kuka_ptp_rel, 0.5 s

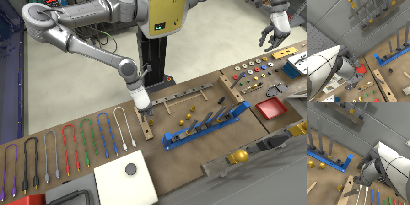R joints 92 89 -108 135 44 -46 92, 576 -294 1064, 2 14 -99, 100 -3 1, 16, tips 15 28 134, 17 73 136, 7 47 80, -11 43 71. L joints 109 99 -97 138 75 -63 68, 539 330 1203, 0 0 -100, -100 0 0, 12, tips 15 -31 134, 17 -70 135, 7 -47 80, -11 -43 72. Torso joints 764. Base. Camera 879 -390 1727, -44 18 -88, 38 92 0

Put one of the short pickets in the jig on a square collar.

R: PTP_REL {A1 -1.30, A2 4.05, A3 -1.73, A4 4.77, A5 -4.24, A6 -4.50, A7 -2.89}
L: PTP_REL {A1 0.00, A2 -0.04, A3 0.00, A4 -0.06, A5 0.02, A6 0.01, A7 -0.02}
L: GRIP(11.0)
